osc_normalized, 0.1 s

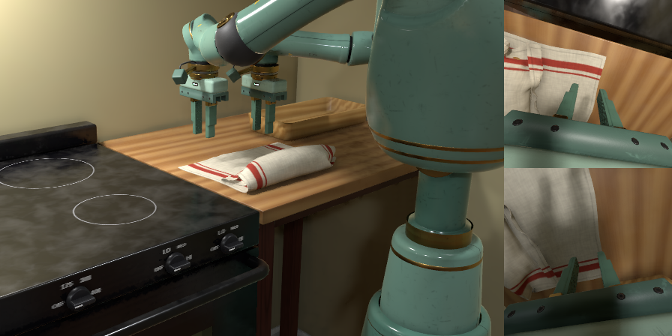R 493 -84 62, 0 0 -100, 98 -18 0, 33. L 521 100 85, 0 0 -100, 99 -14 0, 33. Base. Camera -424 1180 472, 57 -76 -31, -80 -61 2

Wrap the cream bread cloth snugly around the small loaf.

[0.004, 0.020, 0.002, 0.000, 0.001, 0.015, 0.41, 0.000, 0.000, 0.000, 0.000, 0.000, 0.000, 0.41, 0.000, 0.000, -0.013]
